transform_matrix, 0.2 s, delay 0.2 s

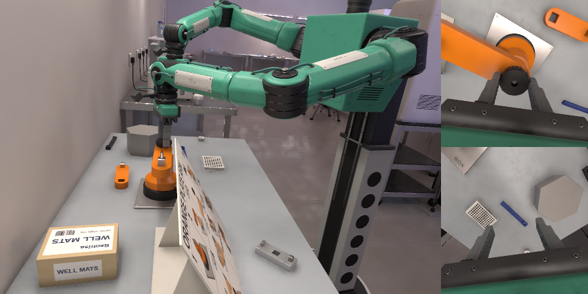R 623 -254 298, 0 0 -100, 77 -64 0, 70. L 690 24 189, 0 0 -100, 14 -99 0, 46. Base. Camera 818 959 515, -30 -89 -34, -95 29 9
right matrix: 0.639 0.769 0.004 0.623 0.769 -0.639 0.003 -0.254 0.005 0.001 -1.000 0.298; gripper: 0.070
left matrix: 0.990 0.142 0.005 0.690 0.142 -0.990 -0.001 0.024 0.005 0.002 -1.000 0.189; gripper: 0.046
base: 0.000 0.000 0.000

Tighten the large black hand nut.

right matrix: 0.639 0.769 0.004 0.623 0.769 -0.639 0.004 -0.254 0.006 0.001 -1.000 0.298
left matrix: 0.912 -0.411 0.003 0.689 -0.411 -0.912 -0.003 0.025 0.003 0.001 -1.000 0.189; gripper: 0.041
